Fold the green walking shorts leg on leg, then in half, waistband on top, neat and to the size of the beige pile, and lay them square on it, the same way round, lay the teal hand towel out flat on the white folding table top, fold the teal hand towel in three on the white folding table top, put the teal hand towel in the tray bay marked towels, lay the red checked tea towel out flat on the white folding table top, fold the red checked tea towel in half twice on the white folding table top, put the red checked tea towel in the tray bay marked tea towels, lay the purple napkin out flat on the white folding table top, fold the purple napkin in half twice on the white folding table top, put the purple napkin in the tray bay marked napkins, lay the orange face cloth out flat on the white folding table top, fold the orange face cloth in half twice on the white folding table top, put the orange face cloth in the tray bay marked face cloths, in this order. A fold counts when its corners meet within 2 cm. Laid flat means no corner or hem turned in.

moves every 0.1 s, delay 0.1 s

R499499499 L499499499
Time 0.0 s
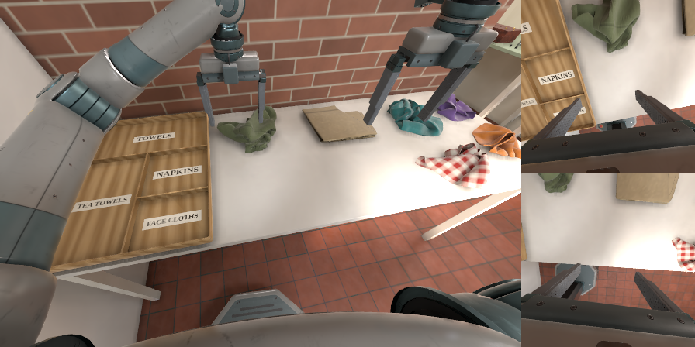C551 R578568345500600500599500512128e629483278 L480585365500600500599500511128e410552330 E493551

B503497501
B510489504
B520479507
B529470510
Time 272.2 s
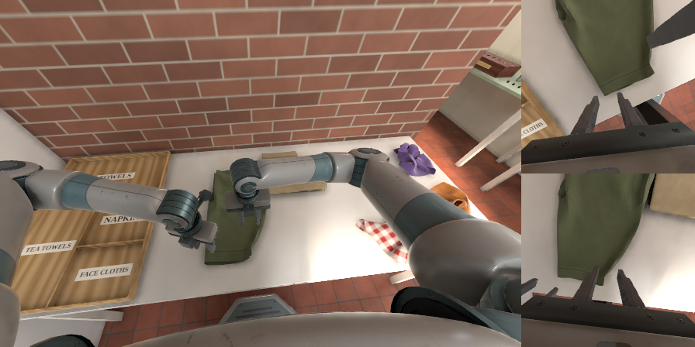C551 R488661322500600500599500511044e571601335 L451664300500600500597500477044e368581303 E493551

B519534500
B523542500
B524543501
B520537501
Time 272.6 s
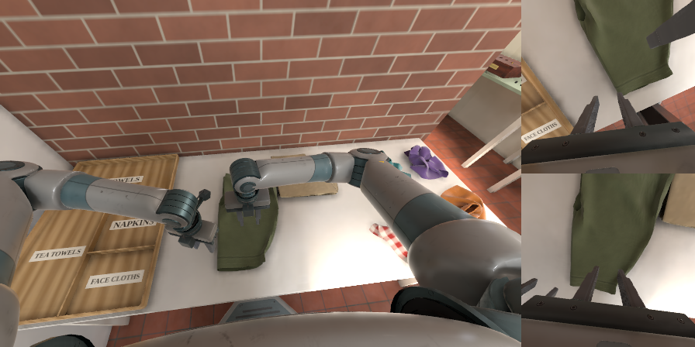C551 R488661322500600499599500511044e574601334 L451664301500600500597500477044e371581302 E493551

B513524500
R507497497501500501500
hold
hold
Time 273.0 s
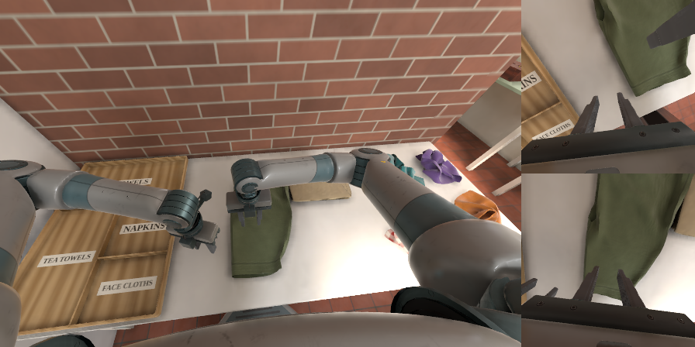C551 R490661321500600500599500511044e574601334 L453664300500600500597500477044e370581303 E494551

hold
R495501501
hold
hold
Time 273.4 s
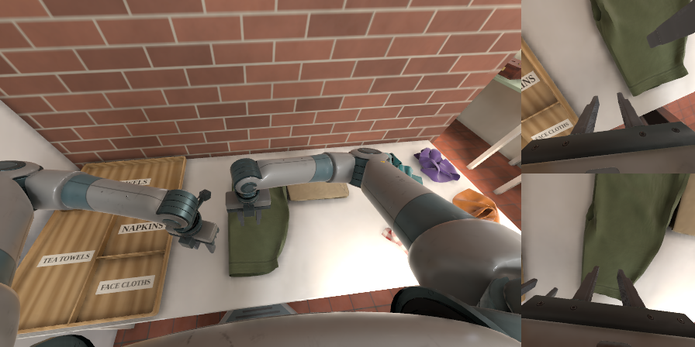C551 R488661322500600500599500511044e572601335 L451664300500600500597500477044e369581303 E493551

hold
hold
hold
hold
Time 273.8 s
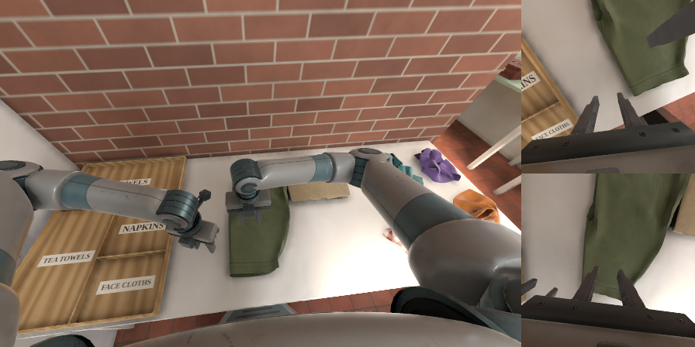C551 R488661322500600500599500511044e571601335 L451664300500600500597500477044e368581303 E493551

hold
R502500496501496500500 L502500498500503500500
R504501492501491499504 L505500497501507501504
R507503488502485499500 L508502495502512501500
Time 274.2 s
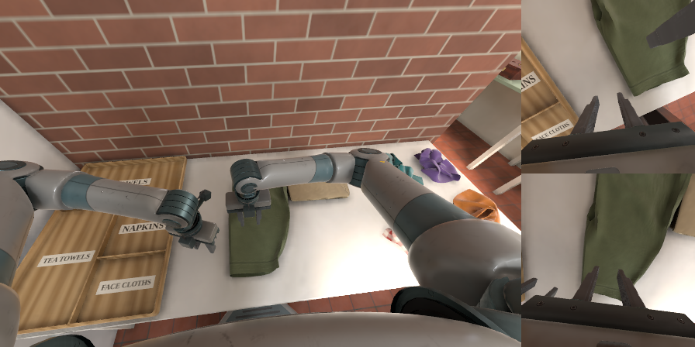C551 R489661321500600500599500513045e572601335 L452664300500600500597500476044e369581303 E493551

R509504486502480498500 L510503493502515502500
R511505485502478498500 L512504492502517502500
R512505485502477498500 L512503492502518502500
R513505485502477498500 L512504492502519502500
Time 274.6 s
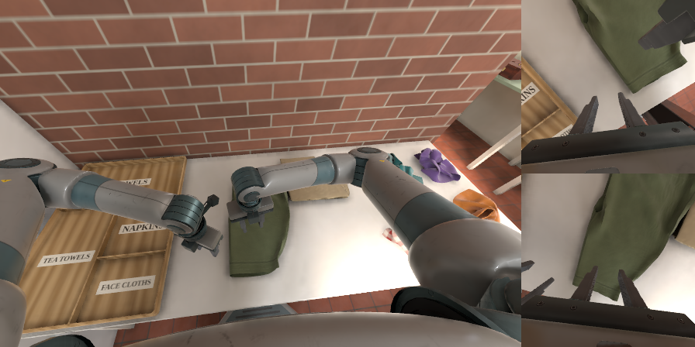C551 R491663317502600503594498533048e572601335 L454665299498600502592502461048e372582306 E493551

R512505484502476498500 L511504492502519502500
R511505484502476498500 L511504492502519502500
R510506483502476498500 L511504492502518502500
R510506484502476498500 L511504492503518502500e518501512
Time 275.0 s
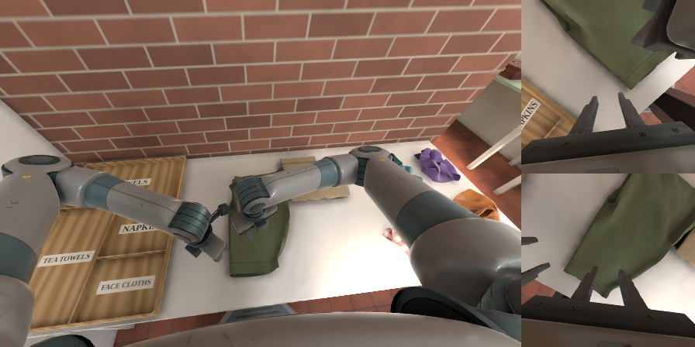C551 R494664313503600506583495556048e573600335 L458666296497600504582505443048e378584310 E493551

R510505484502476498504 L511505492502519502504e519501512
R510504483502476498500 L512504493502519502500e520500512
R510504482502477498500 L512503492502519502500e520501512
R510504482502477498500 L513503492503518501500e520501512
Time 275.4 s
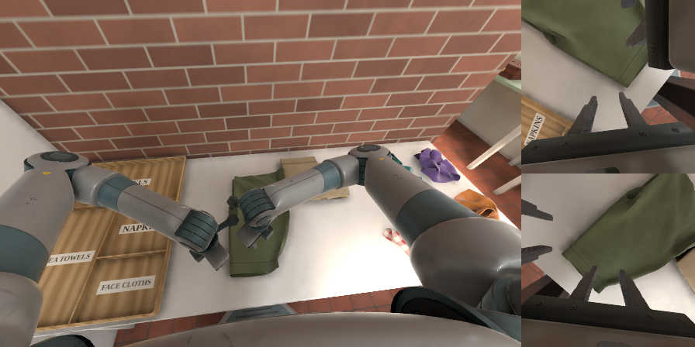C551 R498667307503600509563491577052e573599336 L462668294496600508567509426052e386585315 E493551

R511505482502476498500 L512503492502518501500e520502510
R511505482502476498500 L512503492502518502500e520501510
R511506482502476498500 L511503493502519502500e521501510
R510506482502476498500 L512503493502519502500e521500510
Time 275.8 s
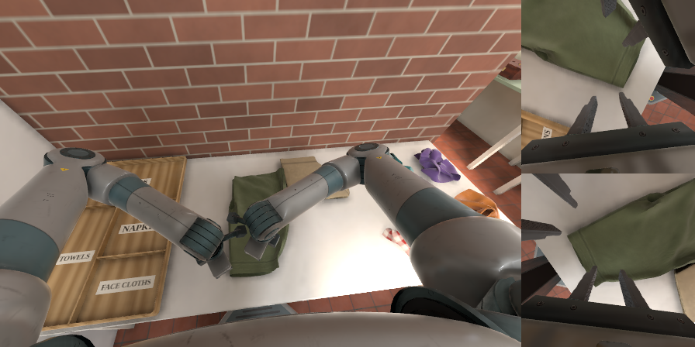C551 R501668302502599512541488590052e572598336 L465669292496599511551511415052e393586318 E493551

R510507482502476498500 L512504493503519502500e521501510
R509506483502476499500 L512504493502518502500
R509506483502477499505 L512504492502518502505
R509505482502477498500e495495503 L512504491502518502500
